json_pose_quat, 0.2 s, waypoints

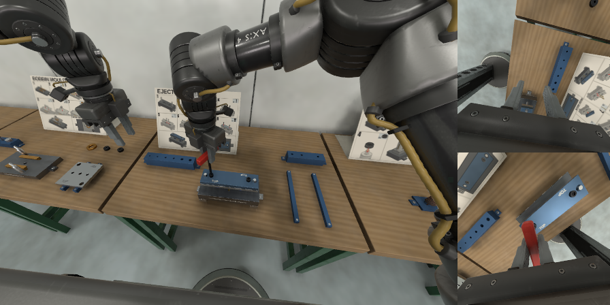R 453 101 216, 0 -1 -100, -51 -86 1, 18. L 452 345 284, 0 0 -100, 100 -6 0, 40. Base. Camera 130 7 576, 69 6 -72, 9 -100 0
{"right": {"position": [0.453, 0.101, 0.216], "rotation": [0.004, 0.964, -0.265, 0.003], "gripper": 0.018}, "left": {"position": [0.452, 0.345, 0.284], "rotation": [0.000, -0.727, -0.687, 0.002], "gripper": 0.040}, "base": [0.000, 0.000, 0.000]}

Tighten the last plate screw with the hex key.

{"right": {"position": [0.453, 0.101, 0.213], "rotation": [0.004, 0.964, -0.265, 0.002], "gripper": 0.000}, "left": {"position": [0.453, 0.345, 0.284], "rotation": [0.001, -0.727, -0.687, 0.002]}}
